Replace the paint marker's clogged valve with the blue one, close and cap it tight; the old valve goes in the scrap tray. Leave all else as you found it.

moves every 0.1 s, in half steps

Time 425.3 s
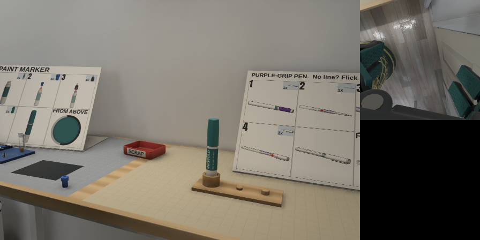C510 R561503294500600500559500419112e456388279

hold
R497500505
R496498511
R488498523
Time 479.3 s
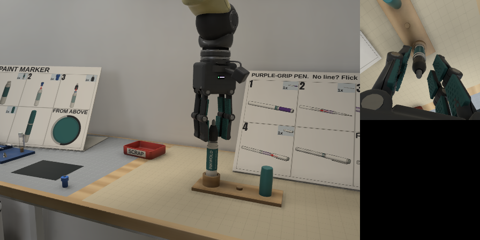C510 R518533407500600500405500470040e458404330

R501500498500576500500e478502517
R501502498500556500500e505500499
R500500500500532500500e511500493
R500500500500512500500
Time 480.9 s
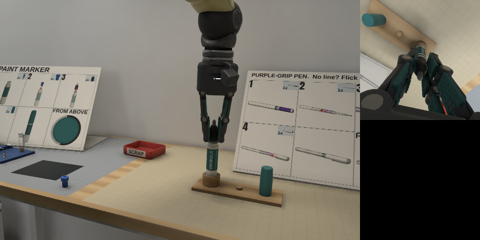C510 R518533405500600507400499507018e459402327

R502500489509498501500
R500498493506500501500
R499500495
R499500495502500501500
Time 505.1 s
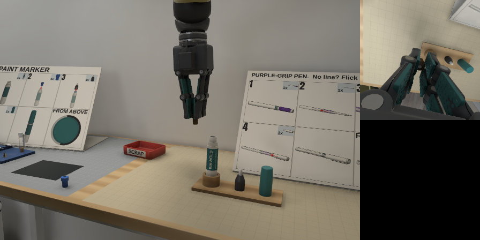C510 R507524419506600497590494458011e497414311

R447516573501504503500
R447520573501504503500
R446520575503504502500e478520568
R444518578503504502500
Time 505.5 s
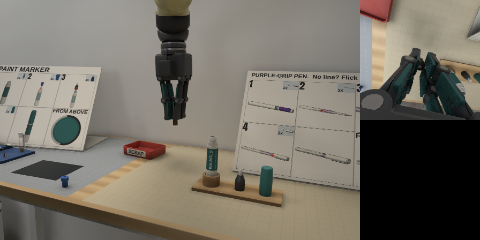C510 R495528436504600497589495455011e492419326

R443516583
R441514581502504501500e470530569
R444514578503504502500
R447518573503504502500
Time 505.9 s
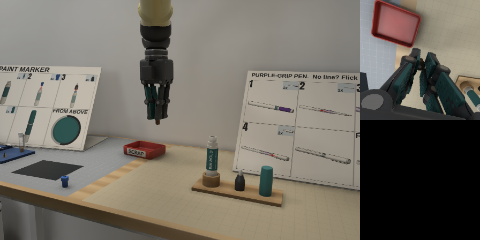C510 R483532453502600498588497453011e485425342

R446524570503504502500
R453540563502504501500
R465558551502504501500e487546553
R480572530
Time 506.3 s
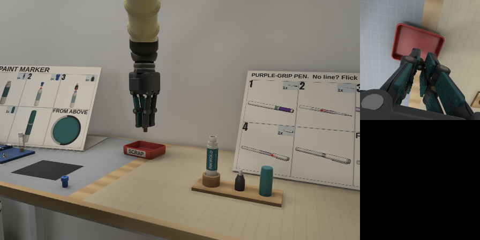C510 R473542466501600498586498450011e479434356

R493574512503502502500
R498564499503502502500
R502550497502502501500
R502534497
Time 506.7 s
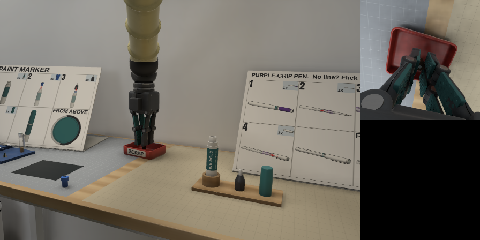C510 R473555467500600500586500449011e480440361

R503520499500502500500
hold
R500502500
hold
hold
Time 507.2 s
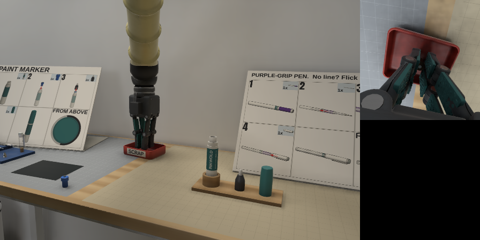C510 R473557467500600500585500448011e480441362

R500498500500500500522
hold
hold
hold
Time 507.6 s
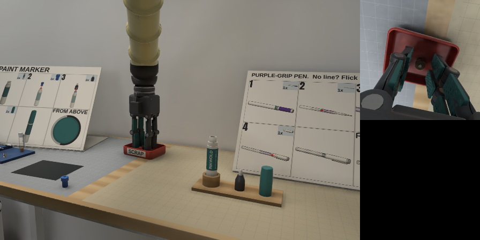C510 R473557467500600500585500448034e480441361

hold
R500498500
R498494499
R500484500
R500474500
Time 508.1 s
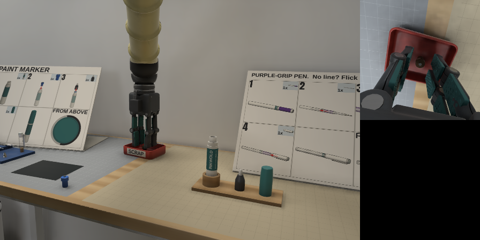C510 R473554467500600500585500448034e480440361

R500466500
R501462498e504488486
R501474498
R500490500
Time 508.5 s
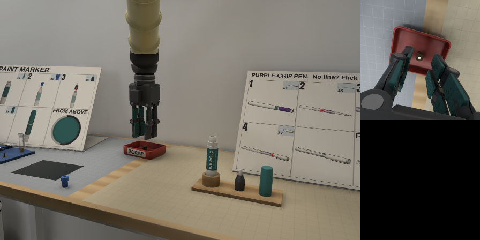C510 R473548466500600500585500448034e480438359

hold
hold
R498494496
R494486491500498500500
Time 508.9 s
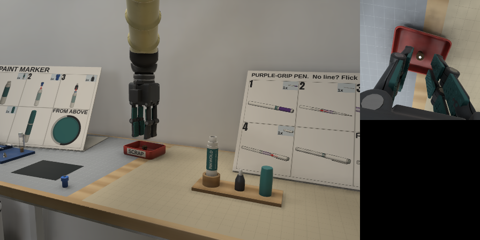C510 R473547466500600500586500448034e480438358

R486472480
R478464466500498500500
R469472446500496500500
R460484427
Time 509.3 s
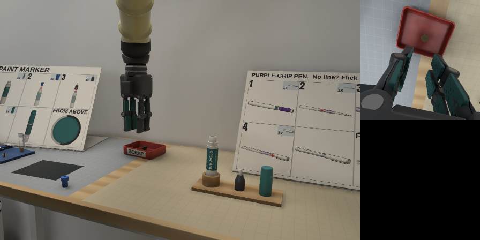C510 R467542457501600500587500450034e478429352

R455492417499496502500e497450447
R455494412499494502500
R455498412
R450500412498496499500e491456450
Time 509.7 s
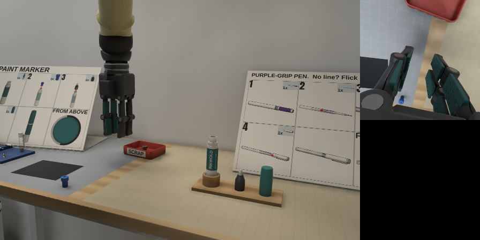C510 R457541437500600501588500453034e476418340

R448500412497496501500
R452498413499496502500
R451498414499494502500
R449498418
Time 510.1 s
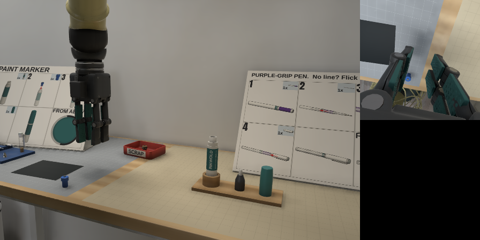C510 R446540418500600501590500457034e472409329

R453502420497496501500e483470459
R455506424497494501500
R468520445
R481536470500498500500
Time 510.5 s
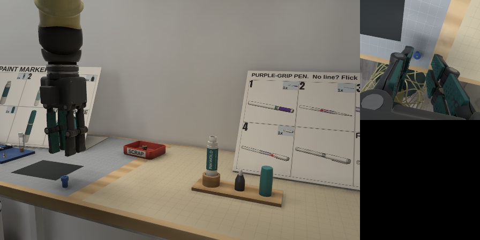C510 R437544404501600500591500459034e467403322

R490538489
R494526499499498502500
R497512501
hold
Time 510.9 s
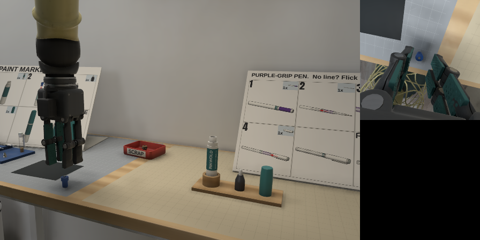C510 R436549403500600500592500460034e466404325

hold
hold
R498506499e504504505
R498514499500500500503
R498522499
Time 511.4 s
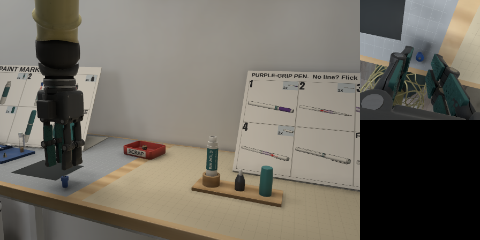C510 R436550403500600500592500460034e466405326

R497526498500500500496
R498528496
R499528497
R499522497
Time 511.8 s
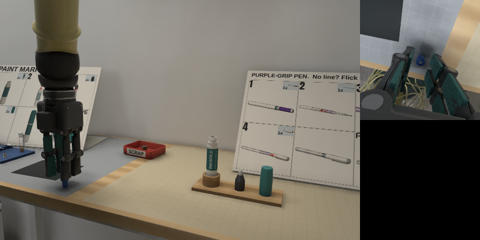C510 R436556403500600500592500460030e465407331

R498514499
R500506500
R500502500
hold
hold
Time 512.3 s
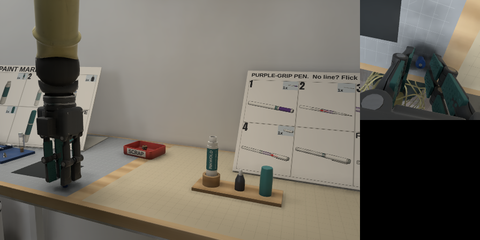C510 R436558403500600500592500460030e464407332

R501500503500500500495
R500500504500500500489
hold
R500498500
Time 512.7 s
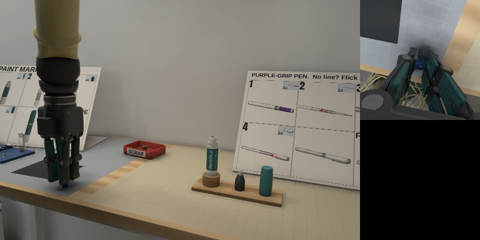C510 R436558403500600500592500460019e464407332

R500498500500500500495
R500500500
R500500500500500500486
R500500500
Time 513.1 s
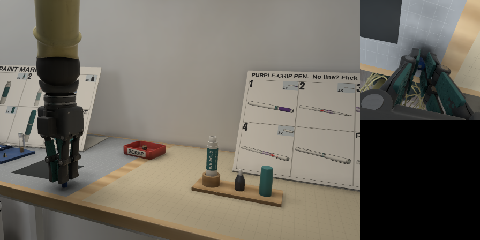C510 R436558403500600500592500460012e464407332

hold
hold
hold
hold
R500496500
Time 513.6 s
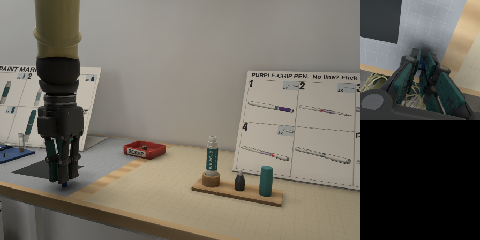C510 R436558403500600500592500460012e464407332

R500492500
R500484500
R499476502
R499472502e510492480
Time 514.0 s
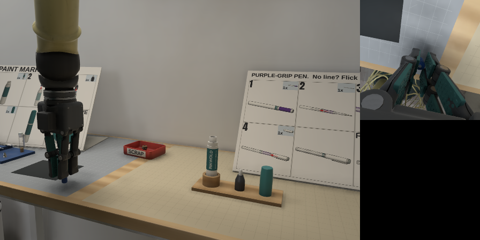C510 R436555403500600500592500460012e465406330

R502472501
R502482501
hold
hold
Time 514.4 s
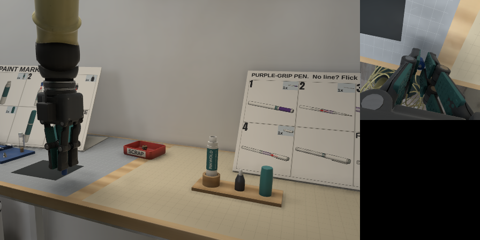C510 R436551404500600500592500460012e466405327

hold
R503494499
R507486500
R516472500
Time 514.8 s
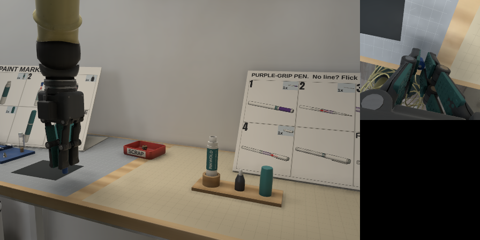C510 R437549404500600500592500460012e467405326

R524458503
R535446500e530492455
R547436500
R561434499
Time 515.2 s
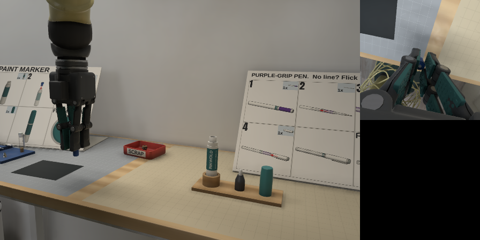C510 R443540404500600500592500460012e473403316

R573438502e544498447
R587454503
R596470504e548514466
R599478506
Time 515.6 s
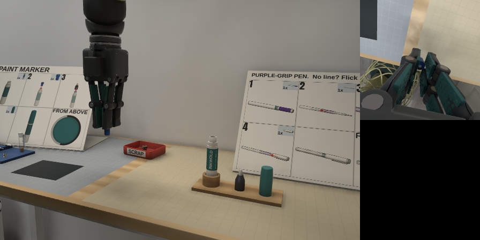C510 R463527404499600500592501460011e484404305

R599482506
R594482503e541516475
R592480502
R592480502e537518478
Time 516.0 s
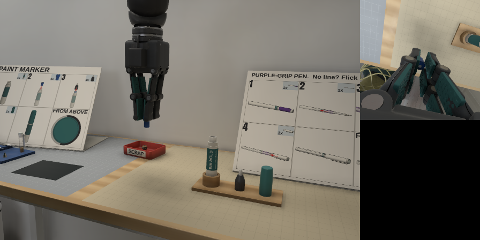C510 R482523405499600500592501460011e493408299

R595482501
R597486502
R597488505e537524489
R592496506
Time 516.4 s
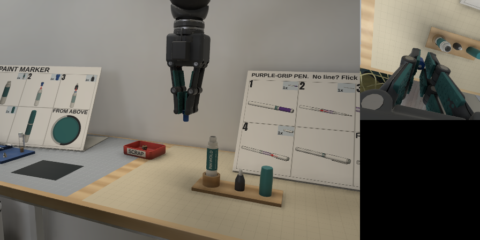C510 R503519405499600500592501460011e502413296

R584504504
R553522502
R522536502e515516509
R505534503
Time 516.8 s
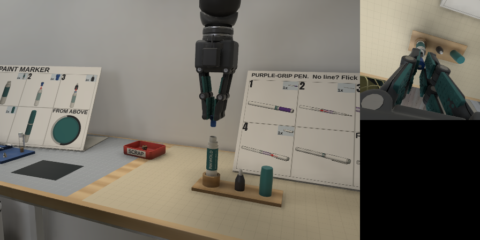C510 R518522406499600500592501460011e508418296

R499522502
hold
hold
hold
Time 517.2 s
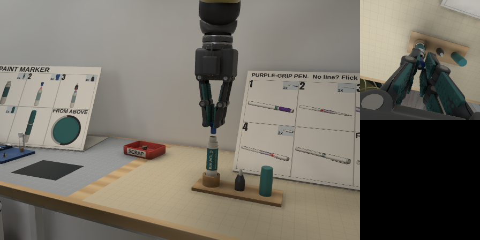C510 R518526406500600500592500460011e508418297

hold
R500502500
R499504502
R499506502
R499506502
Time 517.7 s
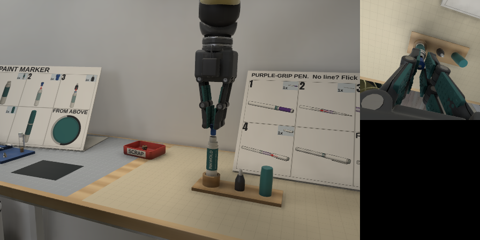C510 R518527406500600500592500460011e508419298

R499506502
R499506502
hold
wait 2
R500500500
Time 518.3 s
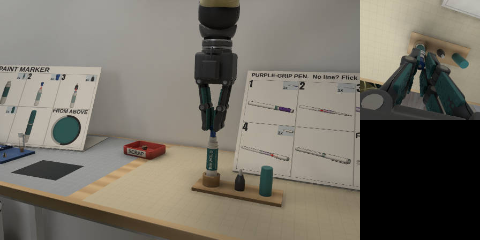C510 R518528407500600500592500460011e508419299

R500502500
R500506500
R499508502
R499508502
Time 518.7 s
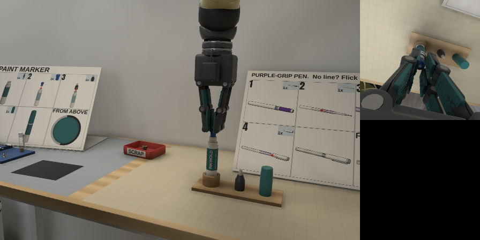C510 R518529407500600500592500460011e508419299

R498508499
R498510499
R498510499
R500508500
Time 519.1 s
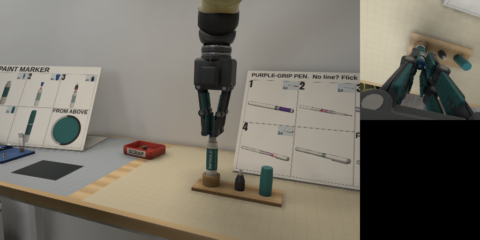C510 R518532407500600500592500460011e509420300

R501506498e505504499
R501506498
R500506500
hold
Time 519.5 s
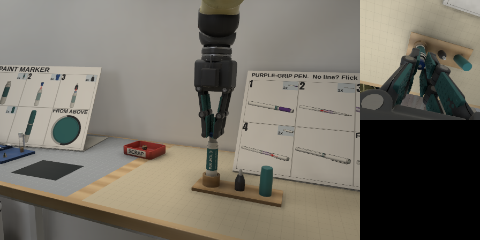C510 R518532406500600500592500460011e509420299

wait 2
R500504500
R500502500
R500500500
R499496502
R499494502
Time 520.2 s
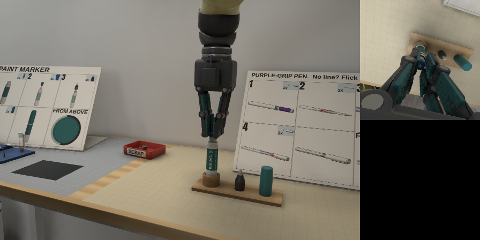C510 R518532407500600500592500460011e509420300

hold
R498498499
hold
hold
hold
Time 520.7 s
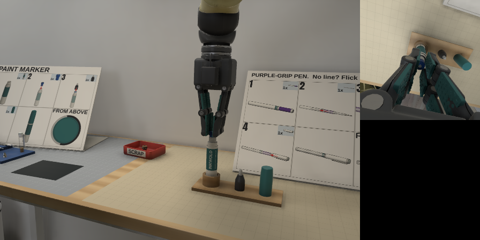C510 R518531406500600500592500460011e509420299

R502496501
R502490501
R500488500
R500488500
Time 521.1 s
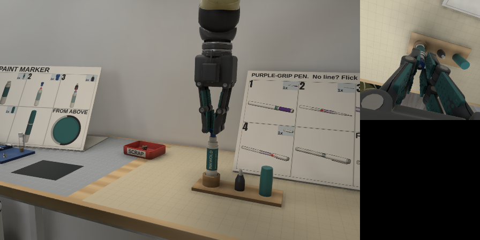C510 R518530407500600500592500460011e508419299

R500488500
R500490500
hold
hold
hold
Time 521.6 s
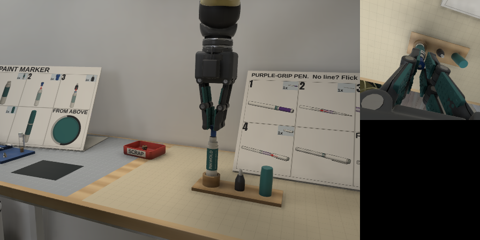C510 R518528407500600500592500460011e508419298

hold
R498502499
R497506501
R499510502
R502510501
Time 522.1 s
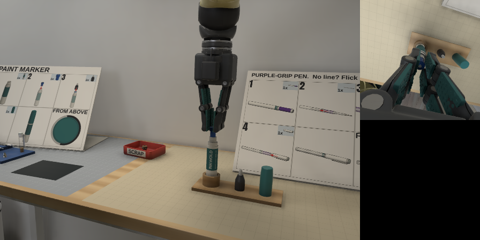C510 R518529407500600500592500460011e508419299

R502510501e506506501
R500510500
R499510502
R499510502
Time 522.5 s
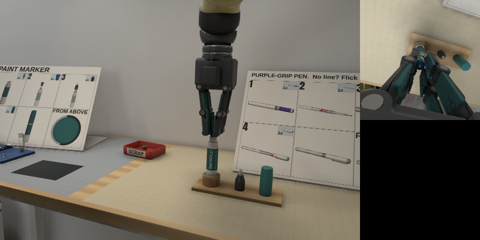C510 R518531407500600500592500460011e509420300

R500508500
R500508500
R498510499
R500512500
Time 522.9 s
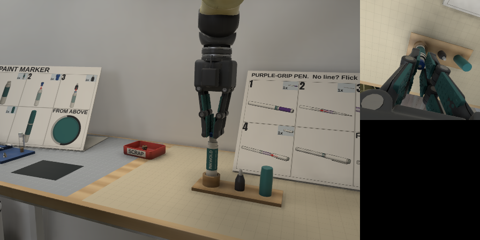C510 R518532407500600500592500460011e509420300

R500514500
R500514500500500500500
hold
hold
R503510499
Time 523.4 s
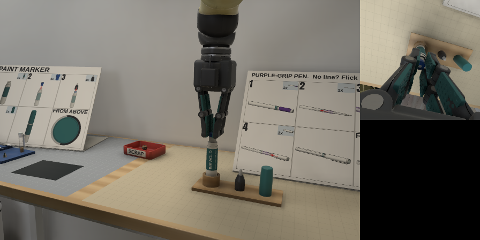C510 R518532407500600500592500460011e509420300

R503508502
R503502502
R503498499
R501496498
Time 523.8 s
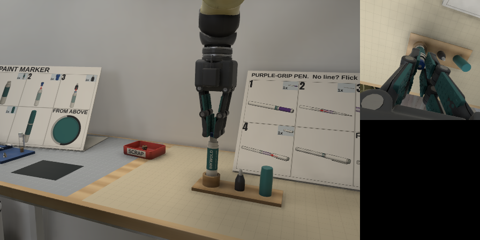C510 R519532407500600500592500460011e509420300

R498494499
hold
R499496502
hold
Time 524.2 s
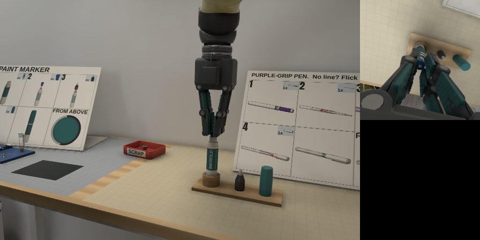C510 R518531407500600500592500460011e508420300

hold
R500500500
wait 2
R498502499
R498504499
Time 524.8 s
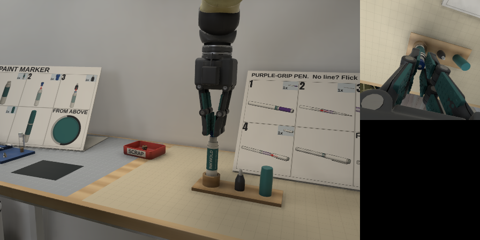C510 R518531407500600500592500460011e508420300

R498506499e505506499
R500506500
R500504500
hold
